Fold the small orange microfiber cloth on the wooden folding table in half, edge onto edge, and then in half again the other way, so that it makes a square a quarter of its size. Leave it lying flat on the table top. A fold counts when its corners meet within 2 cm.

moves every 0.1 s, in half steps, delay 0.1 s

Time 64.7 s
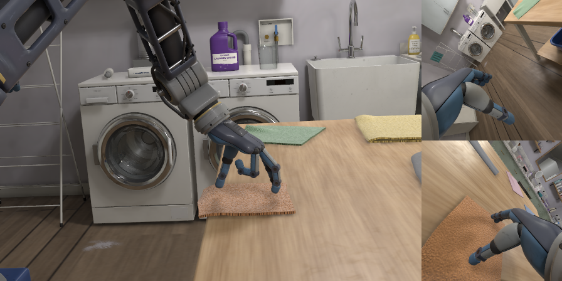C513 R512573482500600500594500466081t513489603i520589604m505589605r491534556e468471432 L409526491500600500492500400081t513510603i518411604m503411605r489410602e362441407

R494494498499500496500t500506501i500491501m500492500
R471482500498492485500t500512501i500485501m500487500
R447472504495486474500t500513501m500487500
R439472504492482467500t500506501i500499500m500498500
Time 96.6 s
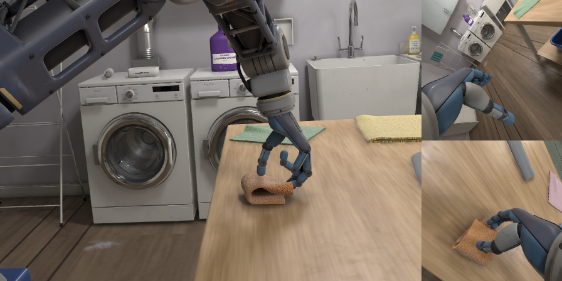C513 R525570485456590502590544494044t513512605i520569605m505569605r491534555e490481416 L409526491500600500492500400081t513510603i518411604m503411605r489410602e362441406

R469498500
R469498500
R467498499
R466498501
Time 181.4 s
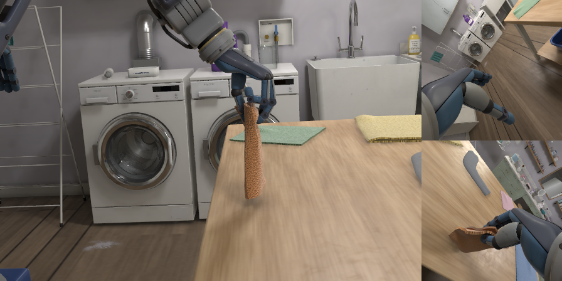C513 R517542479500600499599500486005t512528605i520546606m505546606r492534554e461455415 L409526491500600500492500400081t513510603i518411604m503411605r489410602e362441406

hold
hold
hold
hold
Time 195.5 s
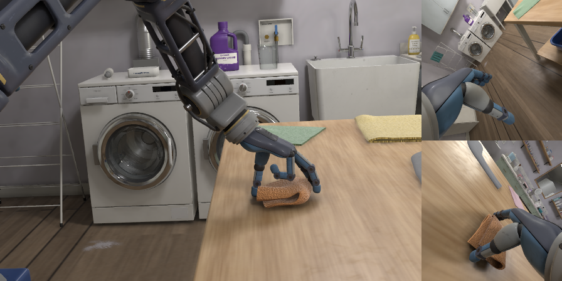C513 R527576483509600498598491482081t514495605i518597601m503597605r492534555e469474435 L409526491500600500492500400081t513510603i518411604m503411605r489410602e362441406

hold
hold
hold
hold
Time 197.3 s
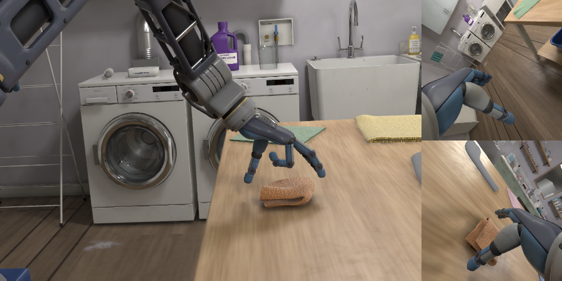C513 R527569483509600498598491482081t512483601i519604596m503608600r492534555e468472433 L409526491500600500492500400081t513510603i518411604m503411605r489410602e362441406

R487468509497512495500
R481478516494522490500
R471484523493528488500
R464486527493528488500
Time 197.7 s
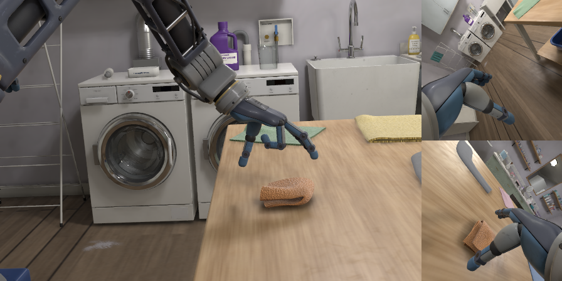C513 R524563486513599494595486471081t512483601i519604596m503608600r492534555e465470434 L409526491500600500492500400081t513510603i518411604m503411605r489410602e362441406

R458490532493528488500
R458492534493528488500
R462494533492528490500
R467496530492528490500
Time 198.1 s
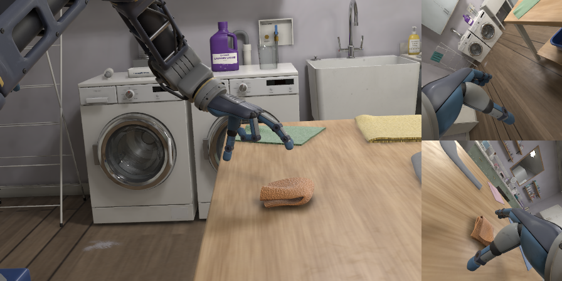C513 R516561493519597486585476453081t512483601i519604596m503608600r492534555e460477443 L409526491500600500492500400081t513510603i518411604m503411605r489410602e362441406

R474502528491530487500
R478508527492530485500
R482518526491530487500
R485524525493530488500
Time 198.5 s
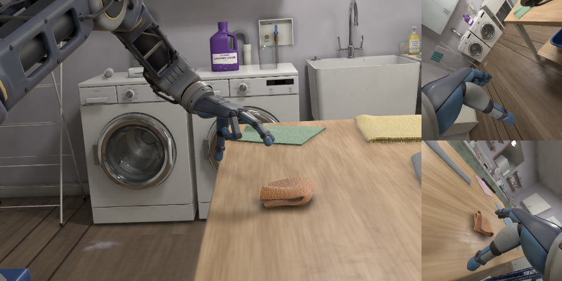C513 R511562499524594475570466438081t512483601i519604596m503608600r492534555e456490454 L409526491500600500492500400081t513510603i518411604m503411605r489410602e362441406

R488528522493528488500
R491526518494524490500
R493520511496516493500
R496510505497508495500
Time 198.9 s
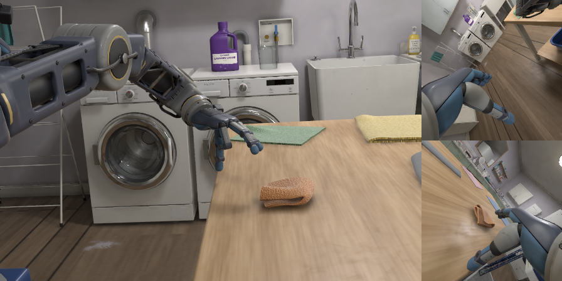C513 R509568503524591466554458428081t512483601i519604596m503608600r492534555e455513462 L409526491500600500492500400081t513510603i518411604m503411605r489410602e362441406

R498502501499504498500
hold
hold
hold
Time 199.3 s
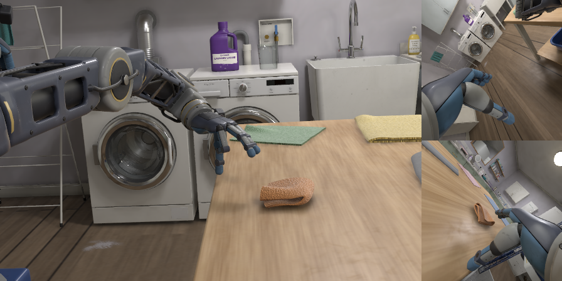C513 R508569504525590464552456427081t512483601i519604596m503608600r492534555e454521464 L409526491500600500492500400081t513510603i518411604m503411605r489410602e362441406

R517484484508512500500
R535472470514524502500
R541468464517530505500
R537474464517530505500
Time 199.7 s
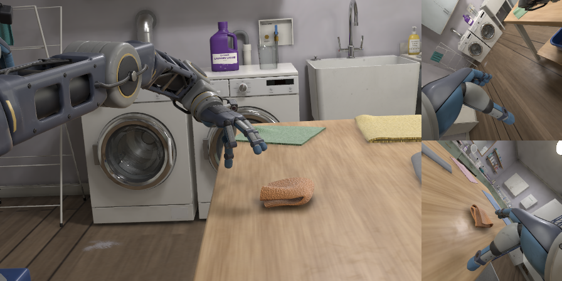C513 R513565500520592467543462419081t512483601i519604596m503608600r492534555e458519462 L409526491500600500492500400081t513510603i518411604m503411605r489410602e362441406

R537474462517530505500
R537478462518530503500e531494486
R535484464516530502500e527500485
R530488467516528502500e527498485
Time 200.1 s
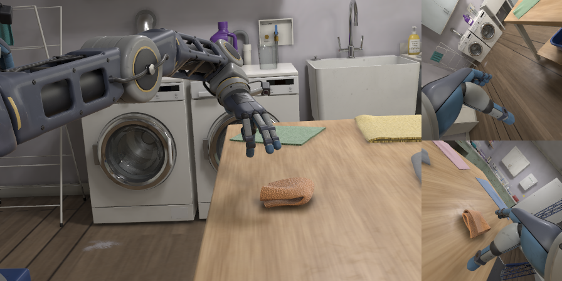C513 R521561493511596476525474407081t512483601i519604596m503608600r492534555e466518458 L409526491500600500492500400081t513510603i518411604m503411605r489410602e362441406

R531496461515528504500
R532500459515526504500
R532500459514524504500
R532502459514524504500
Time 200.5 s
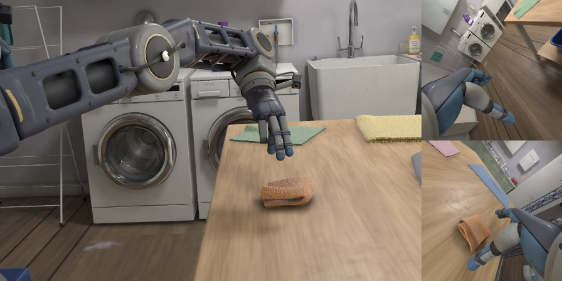C513 R527561486505599485506485401081t512483601i519604596m503608600r492534555e472515454 L409526491500600500492500400081t513510603i518411604m503411605r489410602e362441406

R529506460514524504500e541482465
R526506464514524502500e541480464
R520508472514524502500e536490468
R512510480514522504500e527496476
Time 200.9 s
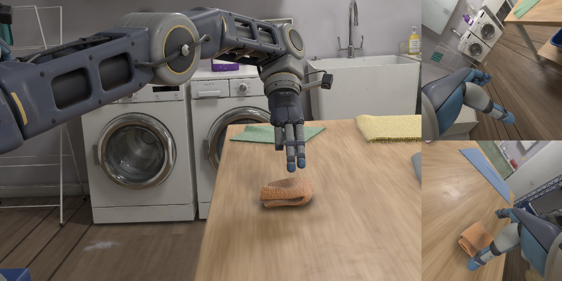C513 R533562479501600495488495401081t512483601i519604596m503608600r492534555e481510447 L409526491500600500492500400081t513510603i518411604m503411605r489410602e362441406

R505516489508514502500e517504484
R501520496e508510492
R499530498e509516496
R499536498e507518496
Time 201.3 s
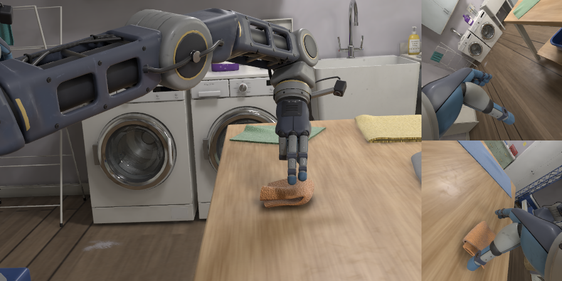C513 R535567477500600499480499402081t512483601i519604596m503608600r492534555e485510443 L409526491500600500492500400081t513510603i518411604m503411605r489410602e362441407

R499540498
R498536499
R499524498
R499512498
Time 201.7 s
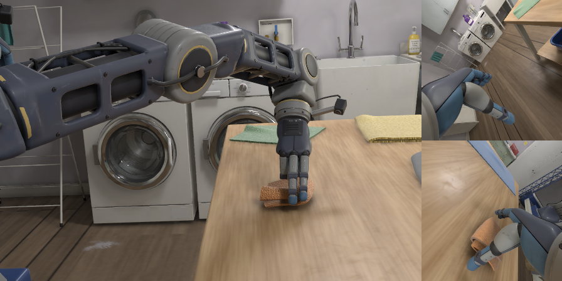C513 R535575477500600499480499402081t512483601i519604596m503608600r492534555e486514443 L409526491500600500492500400081t513510603i518411604m503411605r489410602e362441406

hold
R498500499
hold
hold
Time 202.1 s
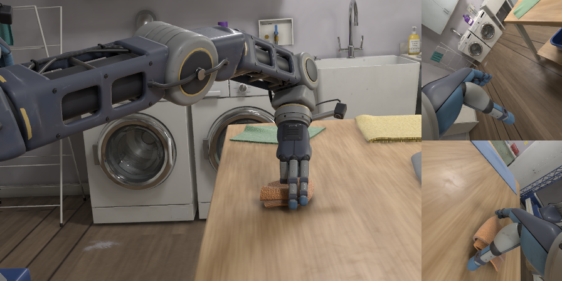C513 R535576477500600499480499402081t512483601i519604596m503608600r492534555e486515443 L409526491500600500492500400081t513510603i518411604m503411605r489410602e362441406

hold
Rt501511504i499493504m500488505
Rt502516504i499486507m500485506
Rt502515503i499486506m500485505
Rt502511501i499486505m500486503
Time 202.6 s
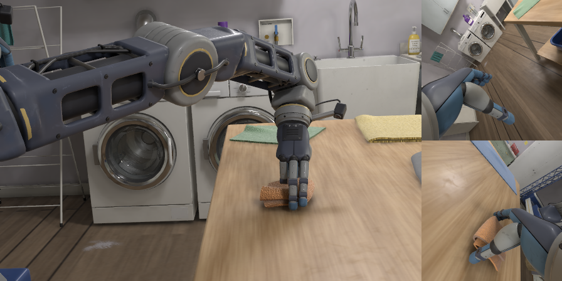C513 R535576477500600499480499402081t513495605i518595602m503596605r492534555e486515443 L409526491500600500492500400081t513510603i518411604m503411605r489410602e362441406

Ri499489503m500489502
Ri500490502m500491500
Rm500494499
Ri500495500m500495499
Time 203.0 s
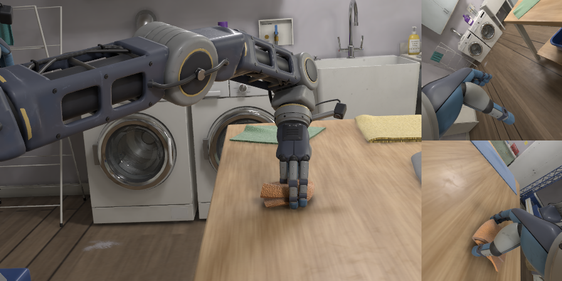C513 R535576477500600499480499402067t515502605i518581605m503583607r492534555e486515443 L409526491500600500492500400081t513510603i518411604m503411605r489410602e362441406

Ri500496500m500495499
Rm500496499
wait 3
Rt499492500i500503501m500507500
Rt497484497i500511498m500515498
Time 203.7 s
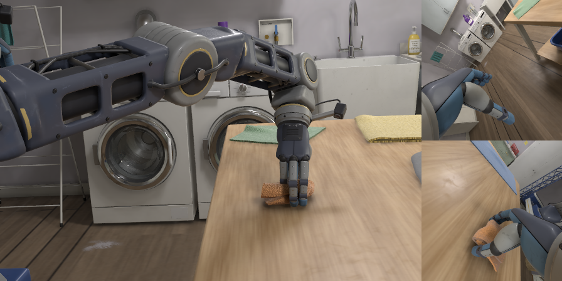C513 R535576477500600499480499402062t515502605i518576605m503577606r492534555e486515443 L409526491500600500492500400081t513510603i518411604m503411605r489410602e362441406

Rt497484496i501515496m500515498
Ri501515495m500514497
Rm500510498
Ri500506498m500507499
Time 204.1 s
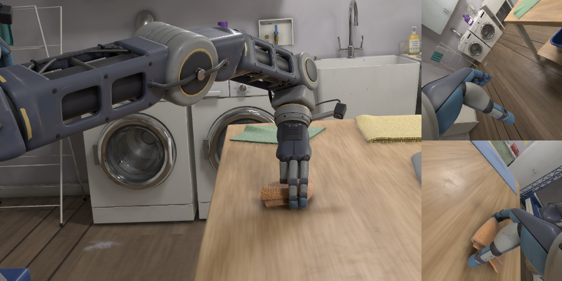C513 R535576477500600499480499402081t512486602i519591602m503593604r492534555e486515443 L409526491500600500492500400081t513510603i518411604m503411605r489410602e362441406

Ri500504499m500505500
Ri500503499m500505500
Ri500503498
hold
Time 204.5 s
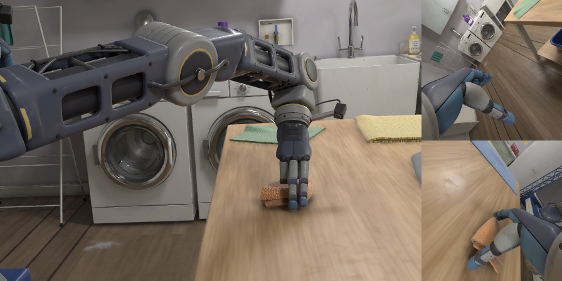C513 R535576477500600499480499402081t512484601i519599600m503602603r492534555e486515443 L409526491500600500492500400081t513510603i518411604m503411605r489410602e362441406

hold
R499472498
R499446498
R500442500
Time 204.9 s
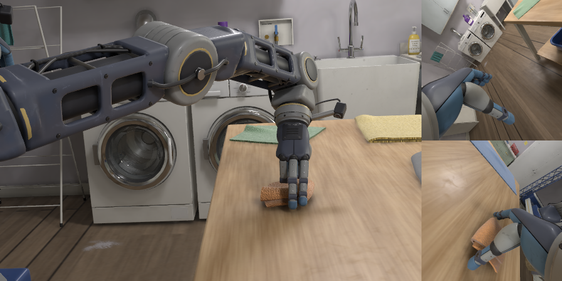C513 R534574477500600499480499402081t512484601i519598600m503604603r492534555e486514443 L409526491500600500492500400081t513510603i518411604m503411605r489410602e362441406

R497454503500498500500
R491464512494488498500
R482472520486476496500
R474482526482472497500
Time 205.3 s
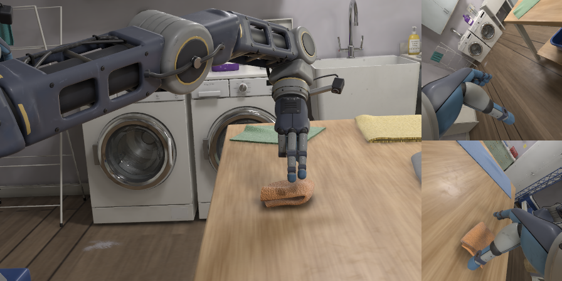C513 R534564479500600498484498401081t512484601i519598600m503604603r492534555e484512444 L409526491500600500492500400081t513510603i518411604m503411605r489410602e362441406

R469486531484472498500e456518540
R465488536485472496500e445516543
R460488541485470496500e442520544
R457494542483470495500e449528536
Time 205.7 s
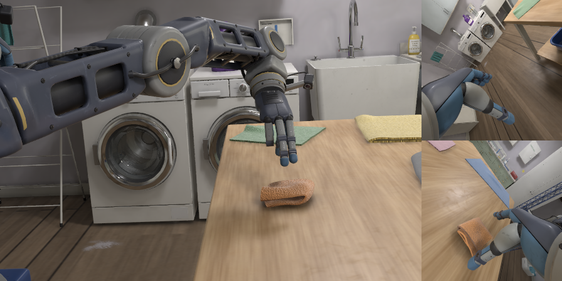C513 R528561485504599486504486401081t512484601i519598600m503604603r492534555e475515452 L409526491500600500492500400081t513510603i518411604m503411605r489410602e362441406

R458498538483470495500e455520529
R462504533483470495500
R462510531485470496500
R462514531484470498500
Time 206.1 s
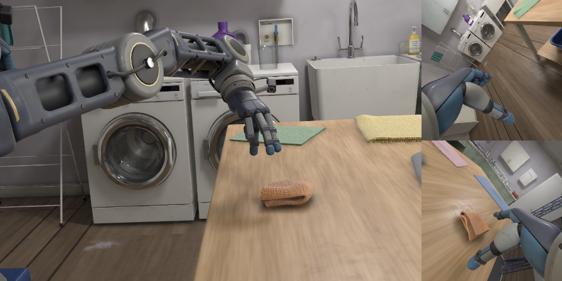C513 R520561494511596475525473407081t512484601i519598600m503604603r492534555e465518459 L409526491500600500492500400081t513510603i518411604m503411605r489410602e362441406

R462518531484470498500
R463524529485472496500
R464524525485474496500
R472522519488478497500
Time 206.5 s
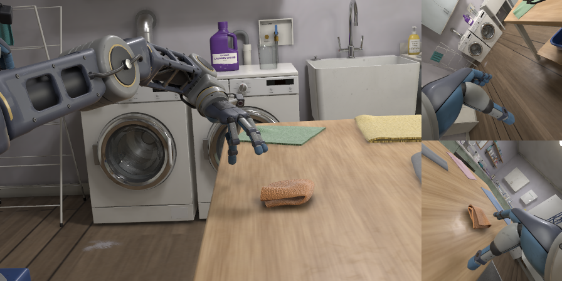C513 R512565500520593468544462418081t512484601i519598600m503604603r492534555e455519463 L409526491500600500492500400081t513510603i518411604m503411605r489410602e362441406

R482512512492486498500
R491504504
R498502499
hold
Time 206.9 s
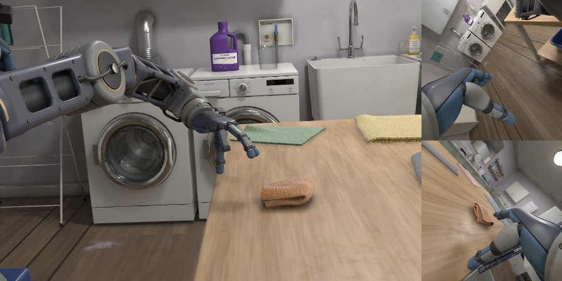C513 R509569504525590464552456426081t512484601i519598600m503604603r492534555e451521465 L409526491500600500492500400081t513510603i518411604m503411605r489410602e362441406

R499498498
R499498498500498500500
hold
hold
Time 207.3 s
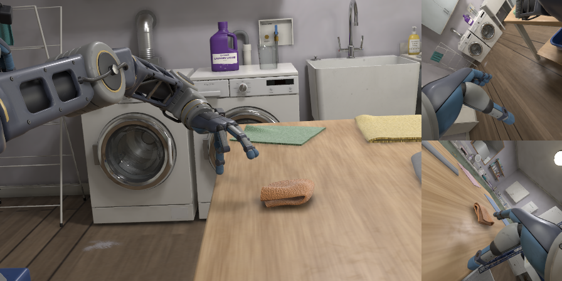C513 R508569504525590464552456427081t512484601i519598600m503604603r492534555e451521465 L409526491500600500492500400081t513510603i518411604m503411605r489410602e362441406

hold
R509486490503490503500
R518478480504478507500
R521472475506472510500e494386476
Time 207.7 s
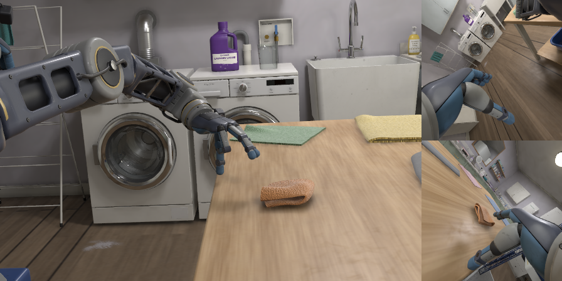C513 R509568503525590465554457428081t512484601i519598600m503604603r492534555e450516465 L409526491500600500492500400081t513510603i518411604m503411605r489410602e362441406

R521476475506472510500
R523478475506472510500
R524482473506470510500
R526484472508470510500
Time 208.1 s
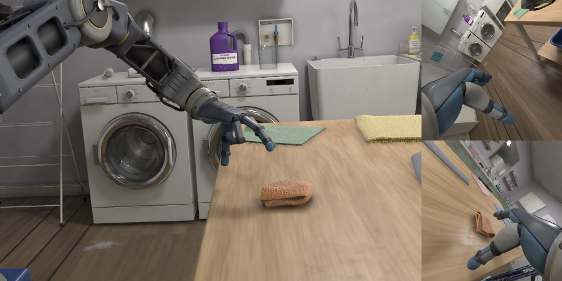C513 R514564499525593474571464439081t512484601i519598600m503604603r492534555e449495459 L409526491500600500492500400081t513510603i518411604m503411605r489410602e362441406

R524488471508470510500
R526494472506472508500
R529498471506476508500
R531500469506476508500
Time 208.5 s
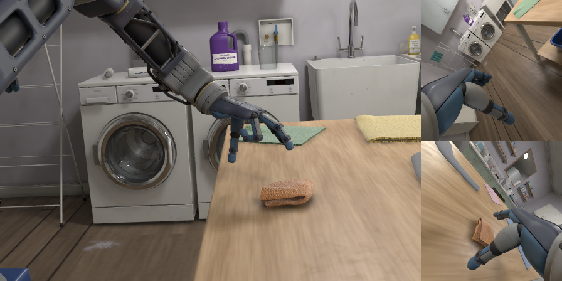C513 R520562493523596484585472455081t512484601i519598600m503604603r492534555e450481451 L409526491500600500492500400081t513510603i518411604m503411605r489410602e362441406

R532500465504476507500
R532500467504476507500
R529502469506476508500
R521502475506476508500
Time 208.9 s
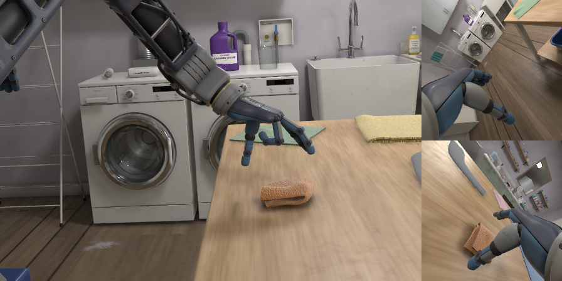C513 R526562487520598491593479470081t512484601i519598600m503604603r492534555e453473444 L409526491500600500492500400081t513510603i518411604m503411605r489410602e362441406

R515504481504476507500
R509508490503484505500
R503514497
R501524498
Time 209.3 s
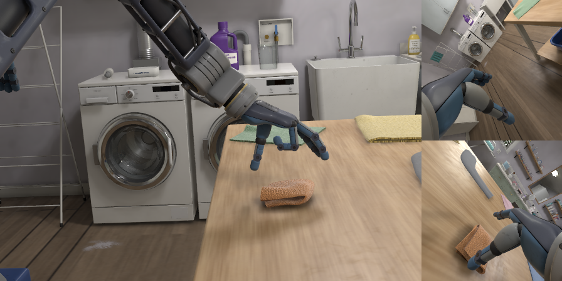C513 R530564484515599497598484485081t512484601i519598600m503604603r492534555e456470439 L409526491500600500492500400081t513510603i518411604m503411605r489410602e362441406

R499532498
R499536498
R501534498e499522520
R501526498e498518516
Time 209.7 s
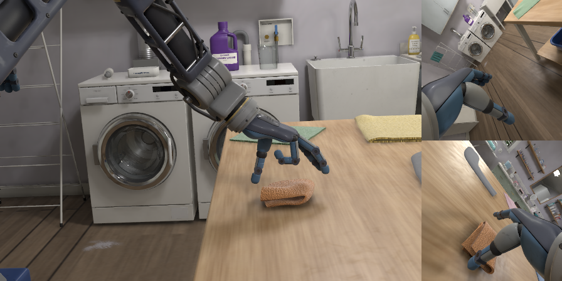C513 R530571483515599497598484485081t512484601i519598600m503604603r492534555e457473442 L409526491500600500492500400081t513510603i518411604m503411605r489410602e362441407

R498514499e497510510
hold
R499500498
hold
